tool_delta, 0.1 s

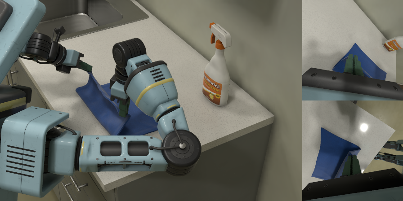R -67 900 1099, -9 100 2, -36 -2 -93, 3. L -201 906 1336, 62 66 43, 75 -34 -56, 4. Camera 1007, 1 61 79, 100 -1 0

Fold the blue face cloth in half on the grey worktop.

R535468513516508498501 L510515545492505491502
